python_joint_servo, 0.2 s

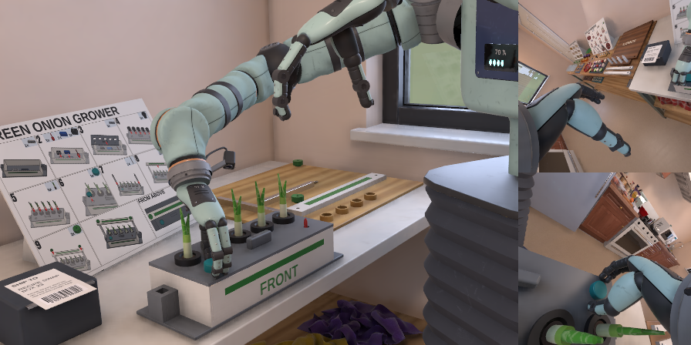R joints 64 40 -69 67 -88 66 98, 522 -109 87, 0 0 -100, 2 100 0, 43, tips 13 10 104, 20 65 105, 6 68 105. L joints 71 48 -43 119 104 -131 119, 458 115 334, 0 0 -100, -100 0 0, 81, tips 13 10 103, 18 -89 104, 3 -90 105. Torso joints 358. Base. Camera 753 667 421, -36 -90 -25, -92 38 -5
right.servo_j([1.113, 0.699, -1.208, 1.178, -1.533, 1.146, 1.718])
right.gripper.move(0.043)
right.move_thumb(0.013, 0.010, 0.104)
right.move_index(0.020, 0.065, 0.105)
right.move_middle(0.006, 0.068, 0.105)
left.servo_j([1.247, 0.836, -0.752, 2.082, 1.808, -2.291, 2.077])
left.gripper.move(0.081)
left.move_thumb(0.013, 0.010, 0.103)
left.move_index(0.018, -0.089, 0.104)
left.move_middle(0.003, -0.090, 0.105)
torso.move(0.358)
base.move(0.000, 0.000, 0.000)

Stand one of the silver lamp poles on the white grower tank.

right.servo_j([1.128, 0.720, -1.205, 1.210, -1.535, 1.154, 1.746])
right.gripper.move(0.032)
right.move_thumb(0.013, 0.017, 0.104)
right.move_index(0.020, 0.060, 0.105)
right.move_middle(0.006, 0.061, 0.105)
left.servo_j([1.247, 0.836, -0.753, 2.083, 1.808, -2.291, 2.078])
